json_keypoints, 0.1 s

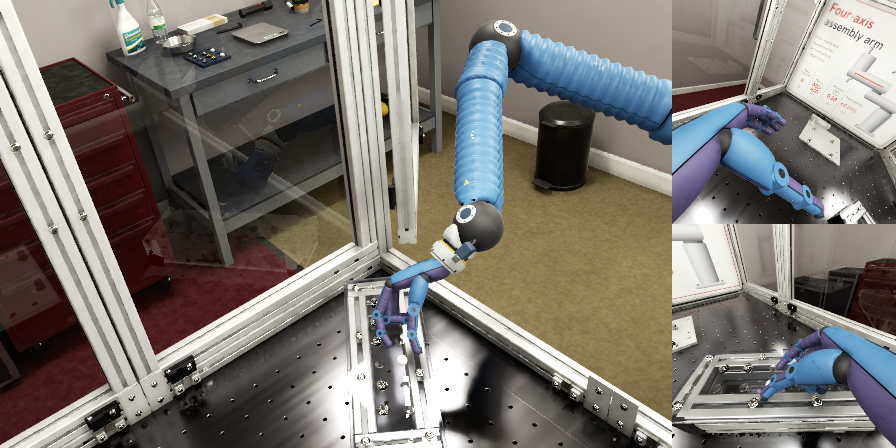R 874 -373 123, 60 39 -70, 54 -84 0, 19, tips 16 16 145, 15 67 143, 6 34 77, -9 31 69. L 787 66 339, 66 -63 -40, -67 -74 6, 116, tips 15 27 139, 23 -111 142, 6 -111 142, -11 -111 137. Camera 1356 203 909, -45 -68 -58, -78 61 -11
{"right": {"points": [802.0, -419.7, 207.5, 862.9, -356.5, 123.3, 884.3, -389.4, 123.2], "thumb": [16.0, 15.9, 144.7], "index": [14.8, 66.5, 142.6], "middle": [5.9, 33.7, 76.6], "ring": [-8.9, 31.4, 69.5]}, "left": {"points": [707.3, 141.8, 387.0, 741.3, 15.6, 342.7, 832.5, 116.4, 334.7], "thumb": [15.1, 26.8, 138.8], "index": [23.1, -110.9, 142.2], "middle": [6.0, -110.8, 142.1], "ring": [-10.5, -111.5, 137.5]}}

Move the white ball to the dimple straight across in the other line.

{"right": {"points": [783.7, -432.4, 235.8, 844.6, -369.3, 151.6, 865.8, -402.0, 151.5], "thumb": [14.9, 15.8, 144.6], "index": [15.0, 66.7, 142.4], "middle": [6.6, 33.7, 78.7], "ring": [-8.9, 31.4, 70.0]}, "left": {"points": [707.1, 141.8, 386.8, 741.2, 15.6, 342.7, 832.3, 116.5, 334.7]}}
